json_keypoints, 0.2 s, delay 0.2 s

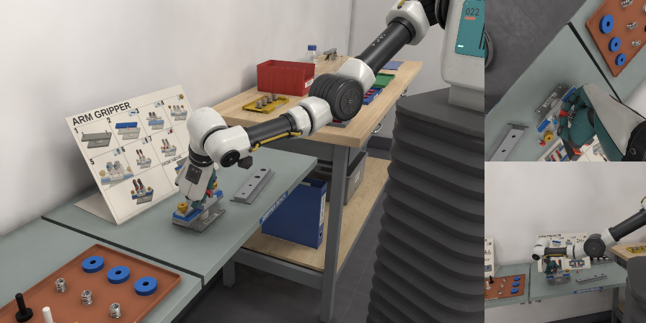R 550 -324 96, -49 -61 -62, 69 16 -70, 3, tips 18 33 107, 19 58 107, 7 44 67, -10 42 59, -21 40 54. Base. Camera 942 520 591, -46 -79 -41, -86 51 -1
{"arm": {"points": [609.4, -251.5, 170.9, 542.1, -326.2, 104.4, 558.2, -322.5, 87.9], "thumb": [17.5, 32.7, 107.0], "index": [18.6, 58.2, 107.3], "middle": [6.8, 44.0, 66.5], "ring": [-9.8, 42.1, 59.1], "little": [-21.4, 40.5, 53.5]}, "base": [0.0, 0.0, 0.000]}

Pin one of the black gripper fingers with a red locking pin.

{"arm": {"points": [603.3, -242.5, 169.9, 536.6, -316.9, 102.6, 550.8, -313.6, 88.0], "thumb": [17.6, 34.7, 106.0], "index": [19.0, 56.3, 106.5], "middle": [6.8, 44.3, 68.1], "ring": [-9.8, 41.9, 60.1], "little": [-21.5, 40.3, 53.8]}, "base": [-0.1, 0.1, 0.000]}
